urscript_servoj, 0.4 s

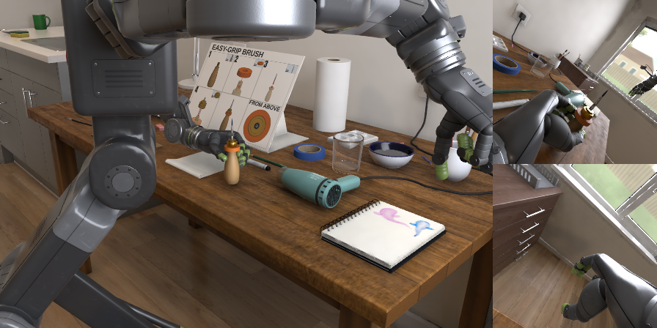R joints 124 74 -125 120 59 -89 101, 419 -422 246, 0 0 -100, 57 -82 0, 59, tips 15 10 124, 24 84 125, 6 84 125, -10 40 66, -21 39 59. L joints -12 70 -59 115 44 40 62, 205 146 76, 5 -98 -18, -99 -3 -11, 23, tips 16 -26 124, 21 -63 126, 4 -65 126, -13 -65 121, -27 -60 109. Torso joints 312. Base. Camera 43 -890 476, 17 91 -37, 98 -18 0
servoj([2.1603, 1.2885, -2.1848, 2.0860, 1.0320, -1.5467, 1.7613]) # right
rq_move(97) # right
set_thumb([0.015, 0.010, 0.124]) # right
set_index([0.024, 0.084, 0.125]) # right
set_middle([0.006, 0.084, 0.125]) # right
set_ring([-0.010, 0.040, 0.066]) # right
set_little([-0.021, 0.039, 0.059]) # right
servoj([-0.2070, 1.2166, -1.0376, 2.0080, 0.7715, 0.7037, 1.0783]) # left
rq_move(195) # left
set_thumb([0.016, -0.026, 0.124]) # left
set_index([0.021, -0.063, 0.126]) # left
set_middle([0.004, -0.065, 0.126]) # left
set_ring([-0.013, -0.065, 0.121]) # left
set_little([-0.027, -0.060, 0.109]) # left
set_torso([0.312])
set_base([0.000, 0.000, 0.0000])

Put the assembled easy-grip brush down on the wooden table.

rq_move(96) # right
set_thumb([0.015, 0.009, 0.124]) # right
set_middle([0.006, 0.083, 0.125]) # right
set_little([-0.022, 0.040, 0.059]) # right
servoj([-0.2009, 1.1907, -1.0459, 1.9730, 0.7468, 0.7176, 1.0799]) # left
rq_move(234) # left
set_thumb([0.015, -0.036, 0.122]) # left
set_index([0.020, -0.057, 0.124]) # left
set_middle([0.004, -0.062, 0.125]) # left
set_ring([-0.012, -0.063, 0.120]) # left
